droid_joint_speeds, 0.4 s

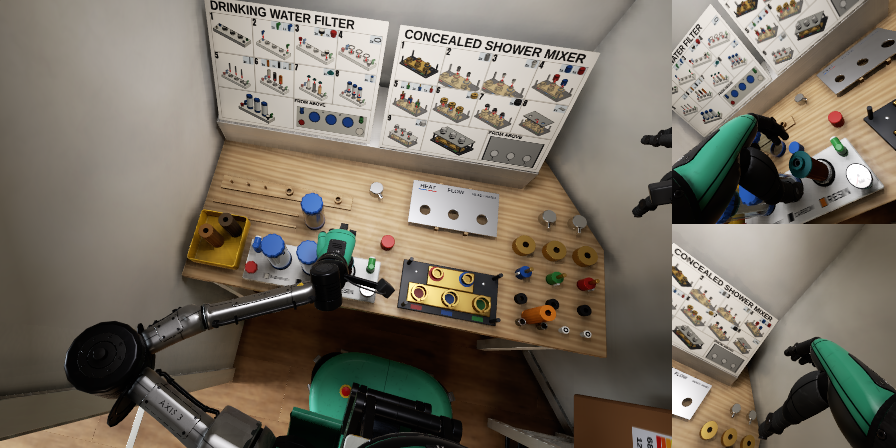R joints -31 138 48 94 94 -54 48, 585 -208 465, 21 0 -98, 98 0 21, 96, tips 15 -12 123, 21 106 124, 4 106 125, -13 107 122, -28 104 102. L joints 111 77 -122 137 46 -65 76, 408 236 175, 0 1 -100, -100 -8 0, 64, tips 15 -7 124, 24 -86 125, 6 -87 125, -10 -40 66, -21 -39 59. Torso joints 329. Base. Camera 204 191 1023, 30 9 -95, 25 -97 -1

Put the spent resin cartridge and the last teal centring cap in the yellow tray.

[0.00, 0.00, 0.00, 0.00, 0.00, 0.00, 0.00, 0.00, 0.000, 0.000, 0.000, 0.000, 0.000, 0.000, 0.000, 0.000, 0.000, 0.000, 0.000, 0.000, 0.000, 0.000, 0.000, -0.25, -0.06, -0.09, -0.07, -0.34, 0.17, 0.18, 0.33, 0.000, 0.000, 0.000, 0.000, 0.000, 0.000, 0.000, 0.000, 0.000, 0.000, 0.000, 0.000, 0.000, 0.000, 0.000, 0.000, 0.000, 0.000, 0.000]
